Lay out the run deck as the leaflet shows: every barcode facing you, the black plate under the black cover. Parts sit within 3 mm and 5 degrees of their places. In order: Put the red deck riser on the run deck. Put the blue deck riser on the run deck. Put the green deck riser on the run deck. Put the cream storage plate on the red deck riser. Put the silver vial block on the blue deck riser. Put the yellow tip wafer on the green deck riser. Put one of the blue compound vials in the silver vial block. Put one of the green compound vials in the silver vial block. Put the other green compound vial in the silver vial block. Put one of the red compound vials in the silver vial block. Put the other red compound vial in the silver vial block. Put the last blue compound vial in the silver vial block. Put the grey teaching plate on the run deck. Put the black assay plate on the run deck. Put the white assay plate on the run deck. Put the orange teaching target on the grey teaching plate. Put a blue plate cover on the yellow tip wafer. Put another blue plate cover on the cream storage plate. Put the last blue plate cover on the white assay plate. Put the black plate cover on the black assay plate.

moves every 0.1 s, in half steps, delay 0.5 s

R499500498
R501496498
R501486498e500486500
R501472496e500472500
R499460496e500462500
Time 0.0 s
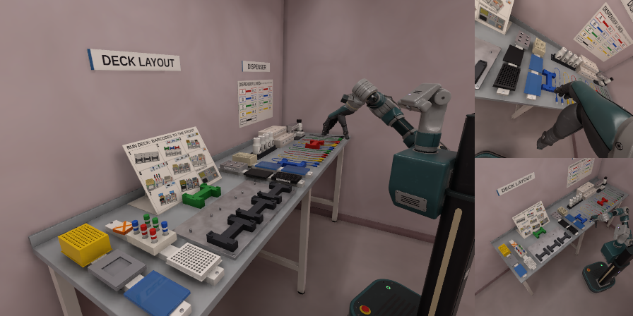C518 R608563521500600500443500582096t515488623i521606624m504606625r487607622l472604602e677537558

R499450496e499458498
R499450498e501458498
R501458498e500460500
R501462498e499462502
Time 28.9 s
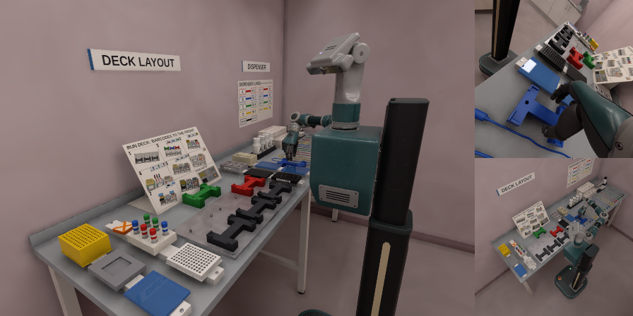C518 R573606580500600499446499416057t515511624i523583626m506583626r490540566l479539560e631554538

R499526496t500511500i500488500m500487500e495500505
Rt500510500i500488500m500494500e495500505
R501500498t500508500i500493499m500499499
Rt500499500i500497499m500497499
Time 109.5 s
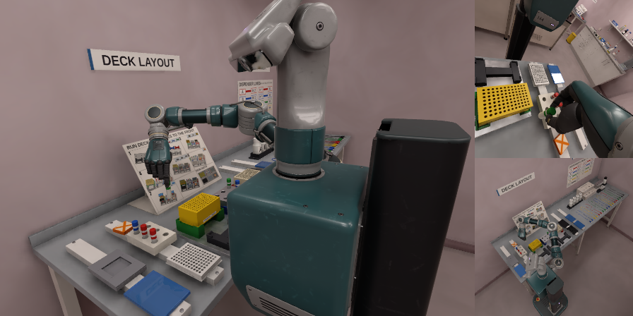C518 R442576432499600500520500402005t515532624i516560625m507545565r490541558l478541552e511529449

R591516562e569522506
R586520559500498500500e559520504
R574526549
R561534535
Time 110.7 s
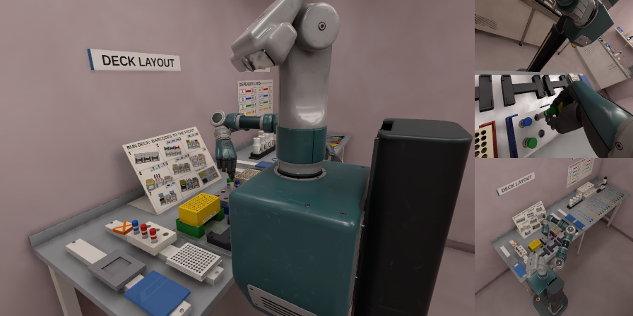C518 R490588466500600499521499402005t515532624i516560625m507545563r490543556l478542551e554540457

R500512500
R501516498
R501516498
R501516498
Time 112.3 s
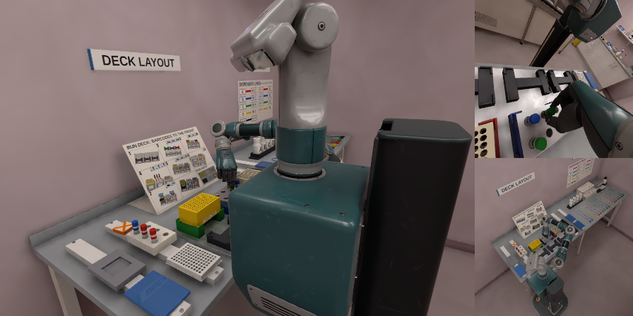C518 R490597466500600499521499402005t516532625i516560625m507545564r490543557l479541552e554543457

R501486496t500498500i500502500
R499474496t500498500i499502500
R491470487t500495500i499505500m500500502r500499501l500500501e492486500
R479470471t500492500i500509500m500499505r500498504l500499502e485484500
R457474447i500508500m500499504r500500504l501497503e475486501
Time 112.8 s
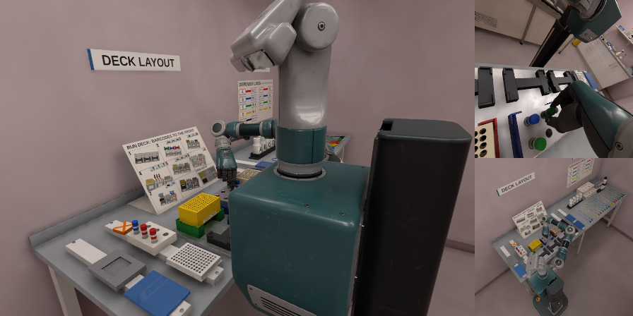C518 R490597466500600499521499402008t515530625i516561626m507545564r490543557l479541552e554543457

R436478422t500501500i500500499m500498505r500500504l500499505e462486502
R424486407t500498500i500502500m499500506r500501503l500500504e446484502
R418492399r500500502e436482499
R415494394500502500500t500497499m500500502r500500502l500500502e433482496
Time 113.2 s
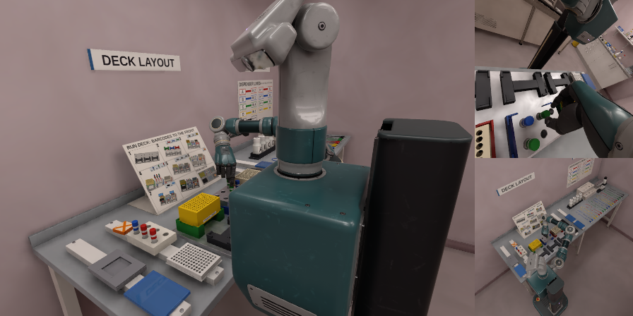C518 R488591463500600499521499402015t515525625i515567626m507544566r490541559l478541553e553540457

R416494392m500500501e427484493
R416498392i500501500r500499501e420486489
R415500394r500499501l501500501e414488483
R418502399499502502500e413490478
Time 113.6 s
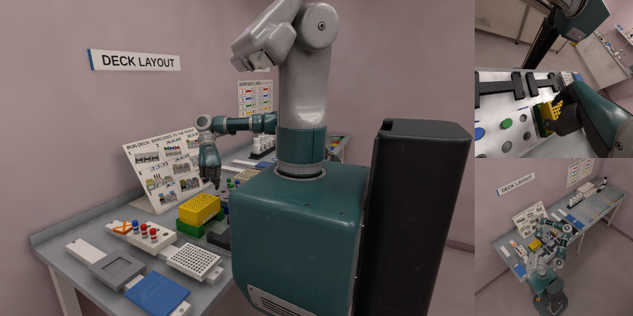C518 R474588447500600499522499402019t515523625i515571625m506543572r490542563l478540558e546538457

R421504404r500499501e414492472
R429504412e419494470
R439506421
R455508444501500502500
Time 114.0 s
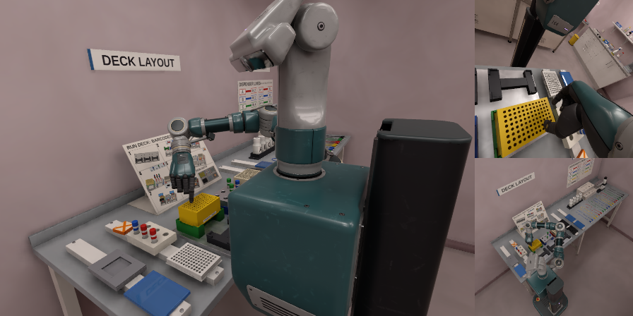C518 R454587422501600500521500402022t515521624i515573626m506543574r490541565l478539559e524533454

R474510468
R488506484
hold
hold
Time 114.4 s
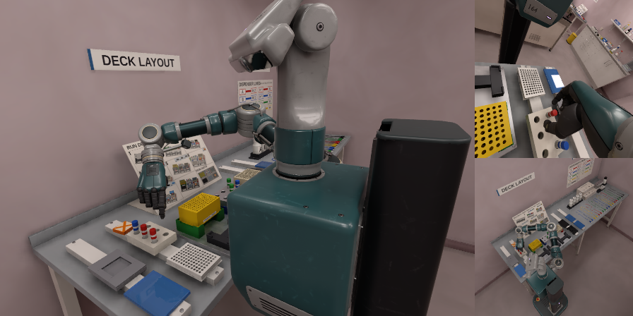C518 R438588403501600500520500402022t515521624i515573626m506543574r490540566l479539560e506531448

hold
R502520499
R502540501e499516504
R502548499e497520503
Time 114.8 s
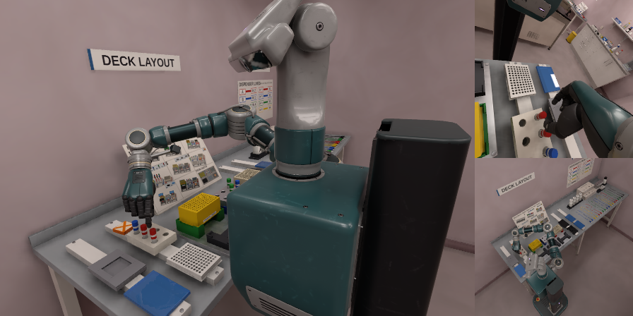C518 R435590398500600500520500402022t515521624i515573626m506543574r490540566l479539560e502532446

R501542496t500502501i500497500e499520504
R502526499t500504501i500494500e498514501
R501510498t500504500
Rt500506500i500494500
Rt500506500i500494500
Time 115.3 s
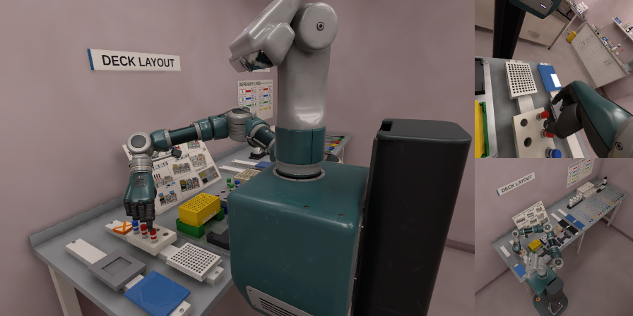C518 R435594399500600500520500402022t515521624i515573626m506543574r490540566l479539560e502534446

R501500498i500494500
Rt500505500i500494500
Rt499505500i500494500
Rt499506500i500494500
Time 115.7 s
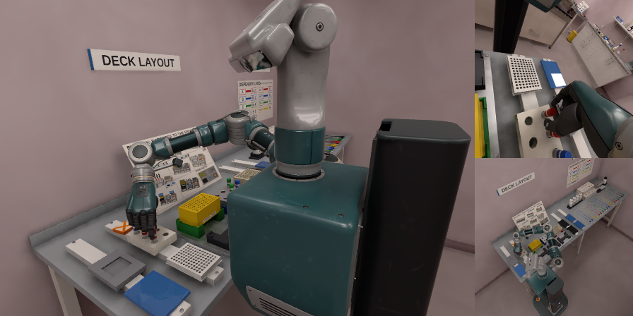C518 R435600399500600500520500402017t515524625i516569626m506543574r490540566l479539560e502537446

Rt500504498i500495498l500500499
R501498498t502510497i502490496m500500498r500500498l500500498
R501488498t502514495i503486494m500500497r500500497l500500497
R501474498t502515495m500500497r500500497
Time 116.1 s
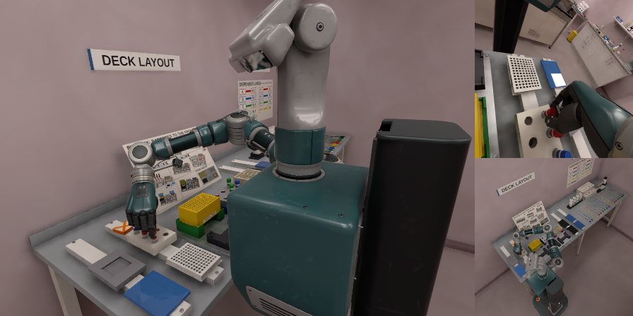C518 R435601399500600500520500402007t515531625i516561626m506543574r490540566l479539560e502537446

R501460498m500500497r500500497l501501497
R503454497i501486495m500500497r500500497e505478497
R503460497m500500497r500500497l501501498
R501472496i502486495m500500497r500500497l500500498
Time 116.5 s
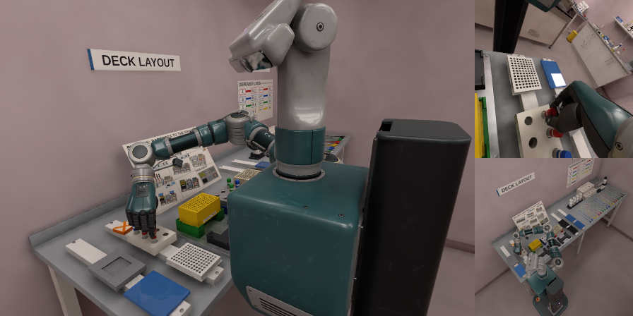C518 R435600399500600500520500402005t515531625i516559626m506543573r490540565l479539558e502536446

R501486498
Rm500500497r500501497l500500498
R501498496
Rm500500497l500501498
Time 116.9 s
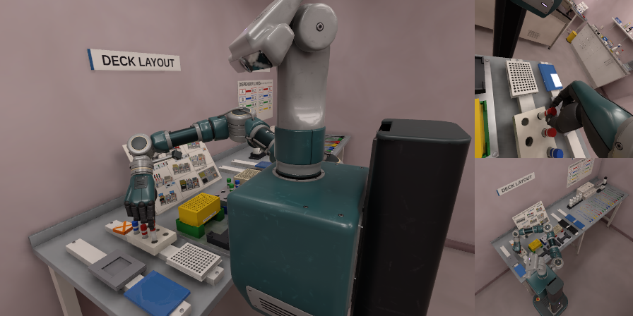C518 R435592399500600500520500402004t515532624i516559625m506544569r490540561l479540555e503532446

R501496496
R502482501m500501498r499501499
R508466508
R524454534e530484510
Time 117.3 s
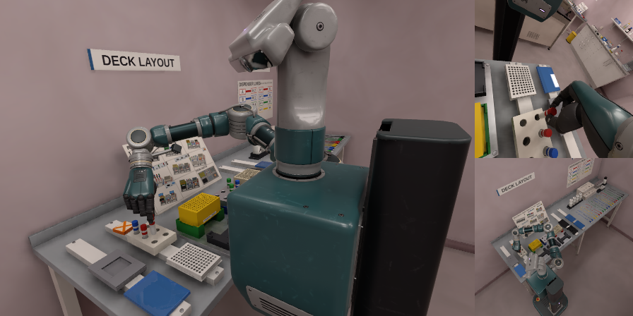C518 R435589399500600500520500402004t515532624i516559625m506544566r490540558l479540553e503532446

R540450559r500502499e551482518
R556458582e566492524
R567472595e576502527
R570484600498500499500e572512526
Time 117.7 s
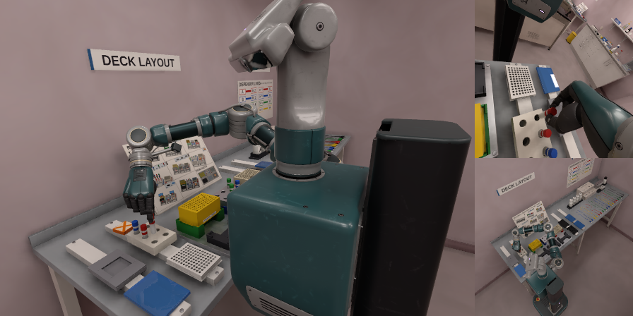C518 R435587399500600500520500402004t515532624i516559625m506544563r490541556l478541551e504530446

R568492601e569514521
R568498601e562516517
R566500601e555516513
R566508599502498499500e549516509
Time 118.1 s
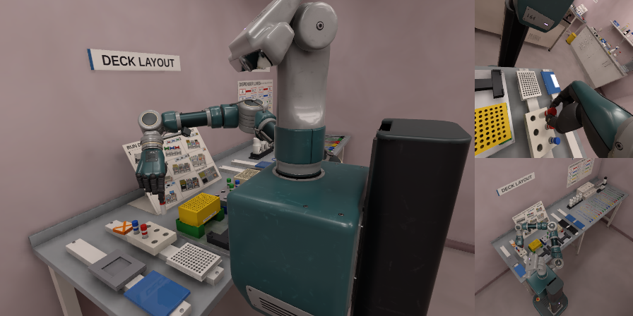C518 R443578411499600500520500402005t515532624i516559625m506545563r490543556l478541551e514528450

R568516599e543518508
R567518595500498500500e540522507
R563522590e528518505
R554528577
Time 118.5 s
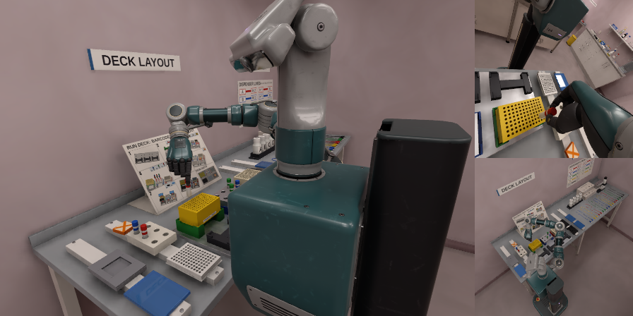C518 R460576437499600499520499402005t515532624i516559625m506545563r490543556l478541551e533531455

R541534561
R524536540
R511532520
R503518505t502512497i502488496
